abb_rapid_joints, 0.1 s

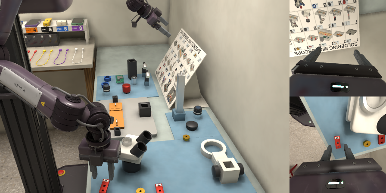R joints -33 2 32 100 -45 -64 121, 211 -373 56, 0 0 -100, 97 -26 0, 40. L joints -63 122 15 113 3 -40 107, 542 340 297, 76 8 -64, 8 97 22, 110. Torso joints 885. Base. Camera 269 -968 655, 10 86 -49, 99 -12 -1
T_ROB_R: MoveAbsJ [-32.7,1.6,31.6,99.6,-45.4,-64.4,120.8], vmax, fine, tool0;
T_ROB_R: g_MoveTo 40.5;
T_ROB_L: MoveAbsJ [-63.3,122.2,14.8,113.3,3.5,-39.6,106.5], vmax, fine, tool0;
T_ROB_L: g_MoveTo 110.0;
Set_torso [885.2];
Set_base [0.0,0.0,0.0];

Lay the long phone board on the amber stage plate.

T_ROB_R: MoveAbsJ [-32.7,1.8,31.3,99.3,-44.9,-64.1,120.6], vmax, fine, tool0;
T_ROB_L: MoveAbsJ [-62.4,116.5,14.4,113.3,4.5,-39.7,94.2], vmax, fine, tool0;
Set_torso [887.5];
Set_base [-0.1,0.1,0.0];
